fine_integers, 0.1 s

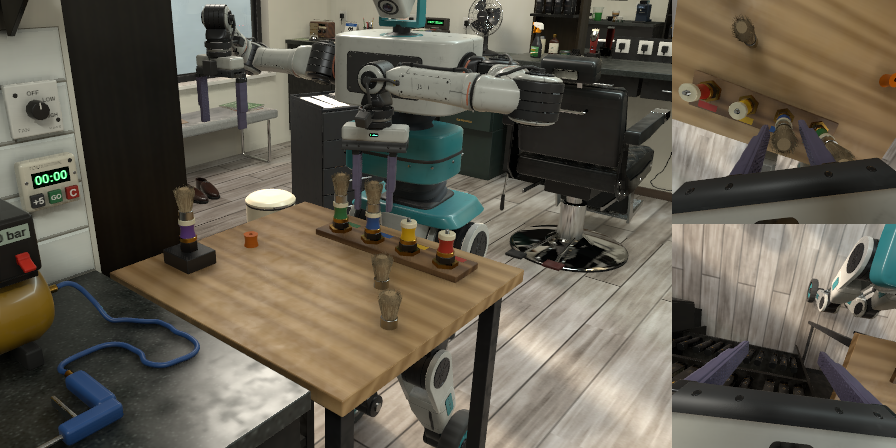R 256 -422 180, 0 0 -100, 0 100 0, 128. L 352 122 96, 0 0 -100, 43 -90 0, 54. Base. Camera 1379 803 542, -74 -56 -37, -61 80 0
25590,-42167,18018,-1,-31414,-5,12800,35224,12182,9593,30643,6860,39,5369,0,0,0

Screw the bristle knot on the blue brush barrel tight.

25591,-42174,18019,-3,-31416,-2,12800,35206,12210,9604,28253,13717,34,5368,-1,-1,0
